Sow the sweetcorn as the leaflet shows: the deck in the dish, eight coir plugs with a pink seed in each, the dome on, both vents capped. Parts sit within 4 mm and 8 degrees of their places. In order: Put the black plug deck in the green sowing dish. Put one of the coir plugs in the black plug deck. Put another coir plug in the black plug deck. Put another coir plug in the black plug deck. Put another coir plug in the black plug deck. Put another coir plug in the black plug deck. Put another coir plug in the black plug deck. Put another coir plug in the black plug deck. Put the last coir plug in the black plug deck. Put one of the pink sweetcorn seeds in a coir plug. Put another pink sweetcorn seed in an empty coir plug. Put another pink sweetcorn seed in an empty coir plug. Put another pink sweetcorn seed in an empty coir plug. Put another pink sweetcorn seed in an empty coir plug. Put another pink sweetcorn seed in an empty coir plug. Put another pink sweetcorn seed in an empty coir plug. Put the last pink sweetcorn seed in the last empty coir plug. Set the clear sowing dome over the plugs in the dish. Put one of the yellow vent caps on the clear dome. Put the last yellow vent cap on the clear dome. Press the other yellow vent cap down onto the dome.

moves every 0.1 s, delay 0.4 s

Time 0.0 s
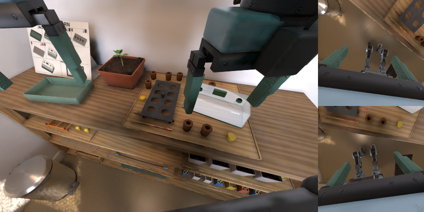C547 R526538283500600500599500513110e593519297 L451530289500600500599500513110e387511263 E492547

hold
B501500497
B503502488
B506504477
B509505465
B513506455
B515508445
B517509437
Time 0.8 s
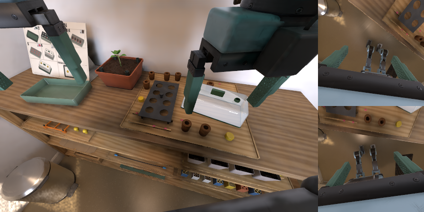C547 R526538283500600500599500513110e593519297 L451530289500600500599500513110e387511264 E492547

B519509431
B521510426
B521510423
B521510422
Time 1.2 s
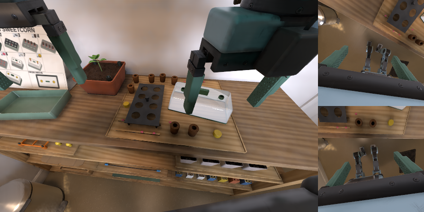C547 R526538283500600500599500513110e591519298 L451530288500600500599500513110e386511260 E492547

B521510422
B521510425
B520509429
B518509435
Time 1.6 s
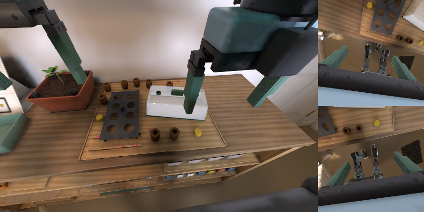C548 R526538283500600500599500513110e591519298 L451530289500600500599500513110e386511259 E492547

B515508442
B513507451
B511505460
B508504471
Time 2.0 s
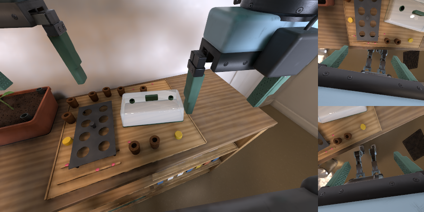C548 R526538283500600500599500513110e591519298 L451530288500600500599500513110e387511259 E492547

B504503483
hold
hold
hold
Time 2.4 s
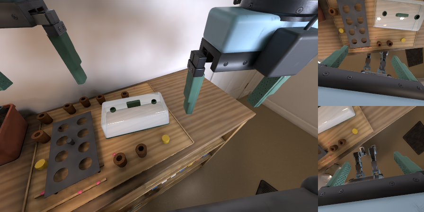C547 R526538283500600500599500513110e592519297 L451530288500600500599500513110e387511262 E492547

hold
hold
hold
hold
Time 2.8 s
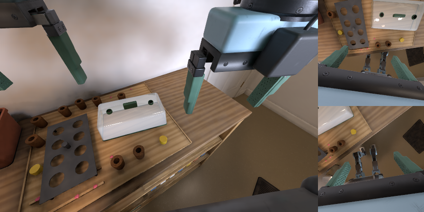C547 R526538283500600500599500513110e593519297 L451530289500600500599500513110e387511264 E492547

E500494
E500479
E500457
E500432
E500407
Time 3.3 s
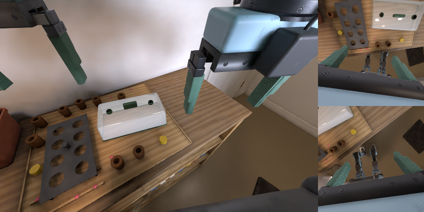C547 R526538283500600500599500513110e593519297 L451530288500600500599500513110e387511263 E492547

E500385
E500364
E524371
E580414
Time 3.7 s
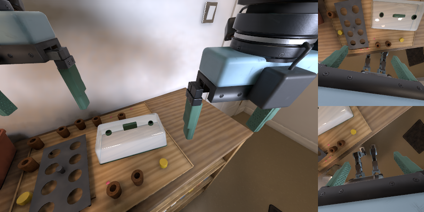C536 R526542281500600500599500513110e593523295 L451534286500600500599500513110e387515261 E492536

E632457
E665486
E676496
E640535
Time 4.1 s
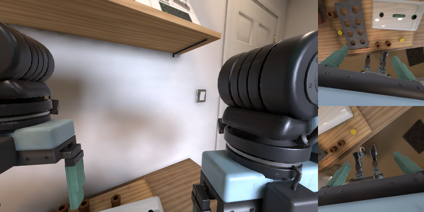C505 R529555279500600500600500509110e596537290 L454547288500600500600500509110e389528266 E495505

E585584
E537621
E512630
E503620
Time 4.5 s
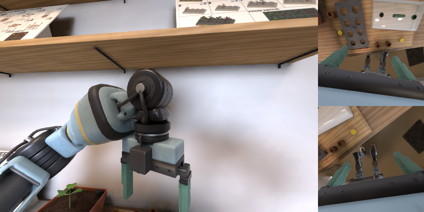C500 R555557249500600500583500444110e614539215 L503549303500600500583500444110e438530326 E534500

E501600
E500577
E500551
hold
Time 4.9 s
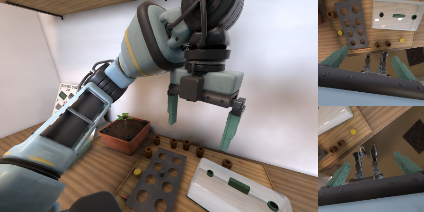C531 R559544237500600500570500428110e610525192 L518536301500600500570500429110e460517336 E546531

hold
hold
hold
hold
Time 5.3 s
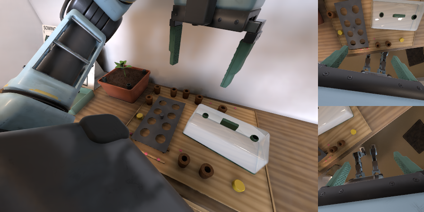C546 R559538239500600500570500428110e609519194 L518530303500600500570500429110e460511339 E546546

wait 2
L499503501500499500500
L498507503500498500491e492499501
L496512506500497500500e485497501
L493516508500496500481e481498503
L491522512500494500500
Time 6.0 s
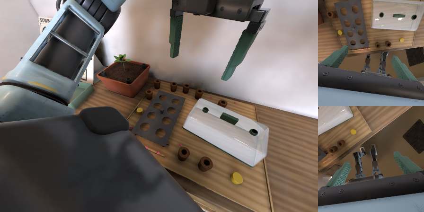C548 R559538239500600500570500428110e609519194 L518530303500600500570500429110e460511339 E546548

L489527515500492500487
L487534518500491500500
L485536519500490500486e472520507
L484539520500490500500
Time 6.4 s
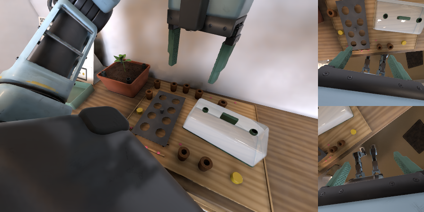C548 R559538240500600500570500428110e610519194 L516536306500600500574500432091e455511340 E546548

L485540520500489500486
L486541520500490500500
L486542518500491500491
L489539514500493500500e478516500
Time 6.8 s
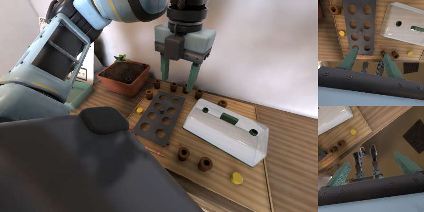C548 R559538239500600500570500428110e609519194 L510550314500600500582500443064e445518343 E546548

L492535509500495500496
L496528505500497500500
L498523502
L499515501
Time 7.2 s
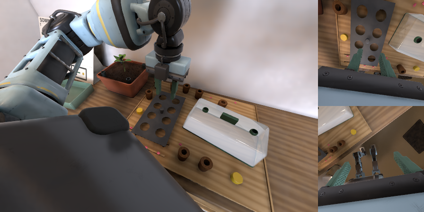C548 R559537239500600500570500428110e609519194 L504568322500600500590500456042e433529345 E546548

L500509500
L500504499
L500502499500500500503
hold
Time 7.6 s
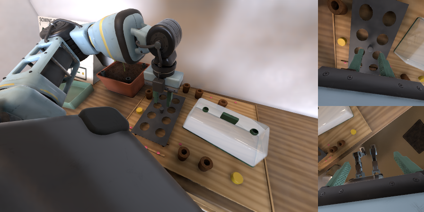C548 R559537239500600500570500428110e609519194 L502579324500600500591500459038e429533345 E546548

L500500500500500500496
hold
hold
L500502500
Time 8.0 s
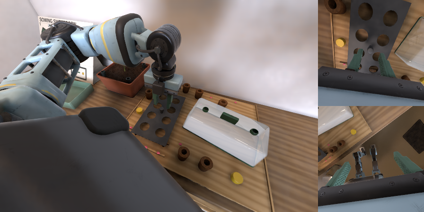C548 R559537239500600500570500428110e609519194 L502581324500600500591500459041e428534345 E546548

L500505500500500500497
L500510500
L499515500500500500497
L499517500
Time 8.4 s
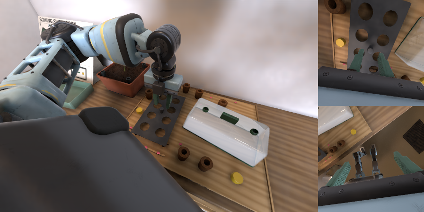C548 R559537239500600500570500428110e609519194 L502581324500600500591500459037e428534345 E546548

L500516499
L500512500
L500508500
hold
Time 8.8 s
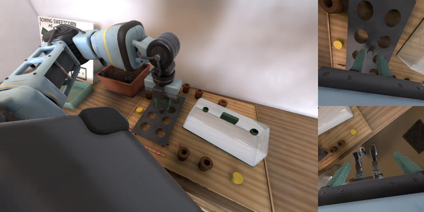C548 R559537239500600500570500428110e609519194 L502586323500600500591500459031e428536345 E546548

hold
hold
L500500500500500500470
hold
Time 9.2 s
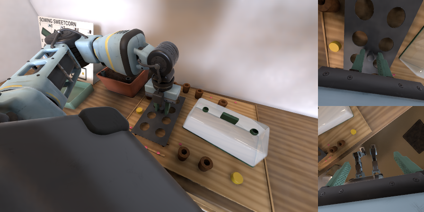C548 R559537239500600500570500428110e609519194 L502591323500600500591500459031e428538345 E546548

hold
hold
hold
hold
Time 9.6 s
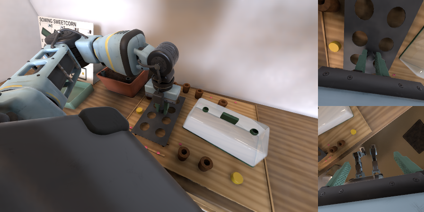C548 R559537239500600500570500428110e609519194 L502591323500600500591500459018e428538345 E546548

L500497500
L499492500
L499484501
L500477501e501488499
L499470500500498500500
L498467500500496500500
L494471501500491500500
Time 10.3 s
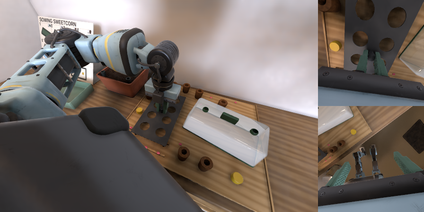C548 R559537239500600500570500428110e609519194 L502589323500600500591500459017e428538345 E546548

L491476501500487500500
L489482501500485500500
L488485501500484500500
L488488502500484500500
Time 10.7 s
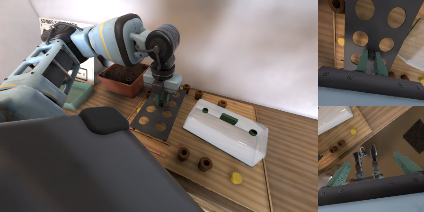C548 R559538240500600500570500428110e610519194 L501579324500600500592500462017e428534345 E546548

L488489502500484500500
L488490502500483500500
L487492502500483501500
L485493503500483501500
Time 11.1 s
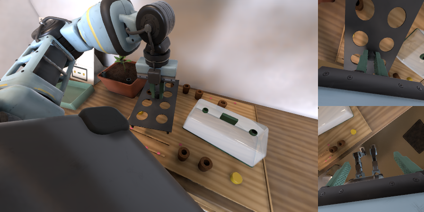C548 R559538240500600500570500428110e610519194 L497570324500600500598500483017e424532344 E546548

L483493504500483500500
L481493505500483500500
L479495505500483500500
L477497506500483500500
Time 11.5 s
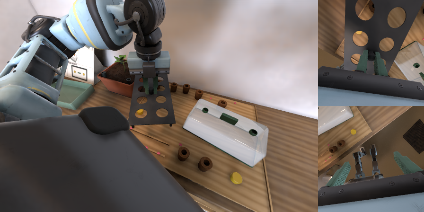C548 R559538240500600500570500428110e610519194 L491566325500600500600500508017e419531342 E546548

L474498508500483500500
L471499510500483500500
L470499511500483501500
L470499510500483501500
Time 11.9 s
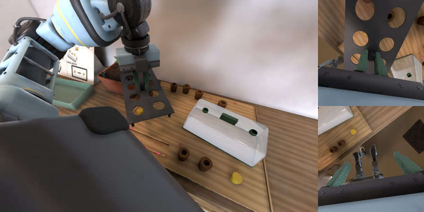C548 R559538240500600500570500428110e610519194 L483564327500600500594500533017e411532339 E546548

L471500510500483500500
L468500511501483500500
L464500512500483500500e475514479
L460501513500483500500
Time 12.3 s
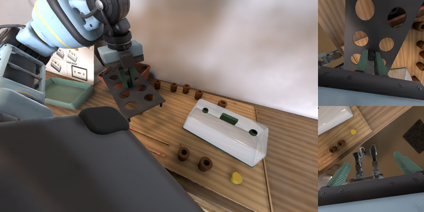C548 R559538240500600500570500428110e610519194 L471563331500600500583500556017e399535333 E546548

L457502514500484501500
L455502515500485501500
L454503513500488500500e474503466
Re500498499 L454503513501490500500e474495463
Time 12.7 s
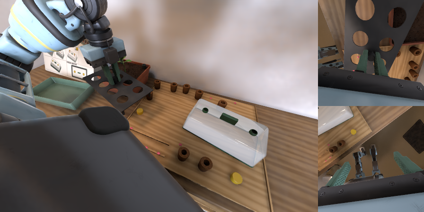C548 R559538239500600500570500428110e609519194 L457562336500600500565500576017e387539325 E546548

L453504513501490501500e476487461
L453504513500491501500e480483463
L452502513500492500500e484478463
L452504514500493500500e488473465
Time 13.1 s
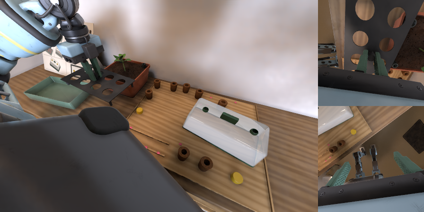C548 R559538239500600500570500428110e609519194 L438563342500600500547500588017e376543312 E546548

L452505515500494500500e493471470
L452506517501495500500e496471476
L453508517501496501500
L454509515
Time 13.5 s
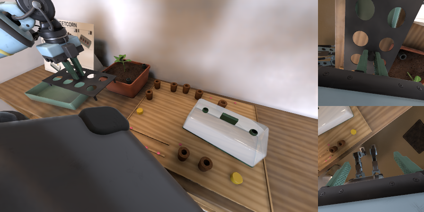C548 R559537239500600500570500428110e609519194 L414565348500600499534501594017e366533292 E546548

L456511514500499500500
L460512513
L466513511
L478517508
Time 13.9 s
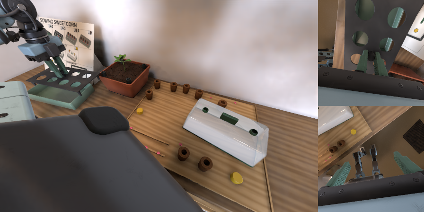C548 R559538239500600500570500428110e609519194 L396568355500600500527500596017e365526285 E546548

L489519505
L496515502
L499509500
L500505499e499505499
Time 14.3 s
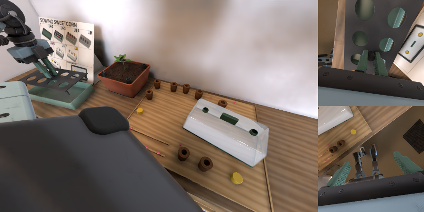C548 R559538239500600500570500428110e610519194 L379573360500600500526500596017e365526285 E546548

hold
hold
hold
L500500500
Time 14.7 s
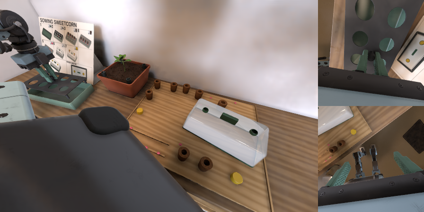C548 R559538239500600500570500428110e610519194 L376579361500600500527500596017e365527285 E546548

L500503500
L499505500
L499505501
L500505501
L501505500
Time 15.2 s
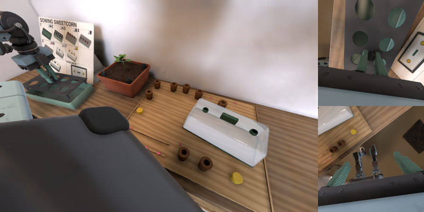C548 R559538239500600500570500428110e609519194 L376580361500600500527500596017e364528285 E546548

L500504500
L499504500
L500505500
L500506500
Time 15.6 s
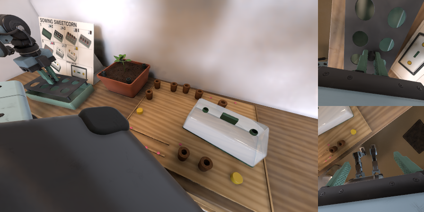C548 R559538239500600500570500428110e609519194 L375582361500600500527500596017e364529285 E546548

L500505500
L500505500
L500505500
L500505500
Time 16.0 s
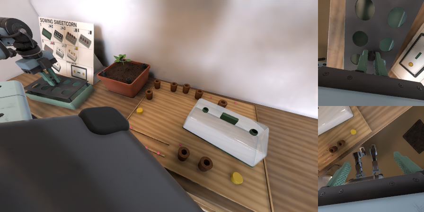C548 R559538239500600500570500428110e609519194 L375584361500600500527500596017e364529285 E546548

L500505500
L500505500
L500505500
L500505500
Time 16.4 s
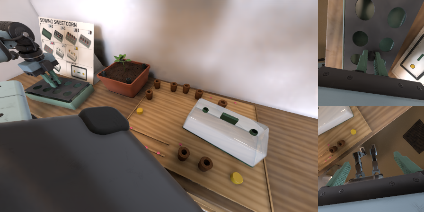C548 R559538239500600500570500428110e609519194 L375586361500600500527500596017e364529285 E546548

L500505500
L500505500
L500505500
L500505500
